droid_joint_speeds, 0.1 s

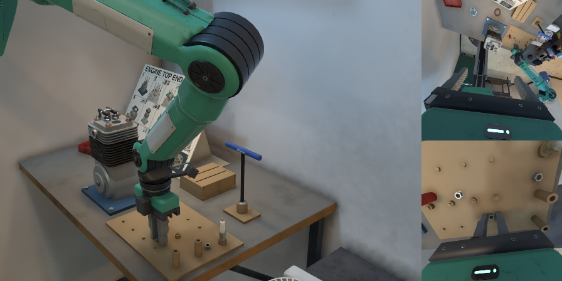R joints 37 65 -102 111 35 -49 -97, 283 -354 15, 0 0 -100, -21 -98 0, 21. L joints 112 -3 -119 50 -27 103 -135, 603 -61 559, -55 -7 -83, -1 -100 9, 110. Torso joints 820. Base. Camera -347 -987 610, 74 56 -38, 60 -80 -1

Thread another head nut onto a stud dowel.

[0.00, 0.00, 0.00, 0.00, 0.00, 0.00, 0.00, 0.92, 0.00, 0.00, 0.00, 0.00, 0.00, 0.00, 0.00, 0.00, 0.000, 0.000, 0.000, 0.00]
